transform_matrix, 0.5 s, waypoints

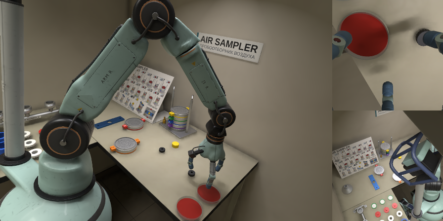R 287 -312 69, 0 1 -100, 83 55 1, 101, tips 0 -59 147, 50 29 147, -50 29 147. Base. Camera -297 -462 586, 77 47 -43, 56 -82 10
matrix: -0.552 0.834 0.004 0.287 0.834 0.552 0.007 -0.312 0.004 0.007 -1.000 0.069; gripper: 0.101; thumb: 0.000 -0.059 0.147; index: 0.050 0.029 0.147; middle: -0.050 0.029 0.147
base: 0.000 0.000 0.000

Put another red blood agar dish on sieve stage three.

matrix: -0.532 0.846 0.002 0.255 0.846 0.532 0.005 -0.343 0.003 0.005 -1.000 0.054; index: 0.051 0.030 0.146; middle: -0.051 0.029 0.147
